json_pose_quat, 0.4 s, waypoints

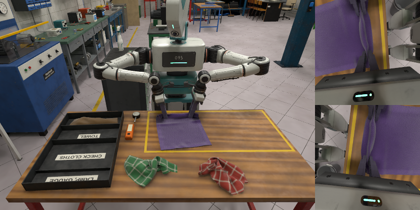R 321 -86 841, 0 23 -97, 100 3 0, 11. L 315 69 842, 1 -22 -97, -100 -2 -1, 12. Base. Camera 1299 -106 1535, -85 -2 -53, -1 100 -2
{"right": {"position": [0.321, -0.086, 0.841], "rotation": [0.082, -0.693, -0.712, -0.082], "gripper": 0.011}, "left": {"position": [0.315, 0.069, 0.842], "rotation": [0.076, 0.711, -0.695, 0.083], "gripper": 0.012}, "base": [0.000, 0.000, 0.000]}

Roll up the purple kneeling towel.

{"right": {"position": [0.315, -0.087, 0.841], "rotation": [0.081, -0.693, -0.712, -0.082], "gripper": 0.009}, "left": {"position": [0.309, 0.069, 0.841], "rotation": [0.076, 0.711, -0.695, 0.082], "gripper": 0.009}}
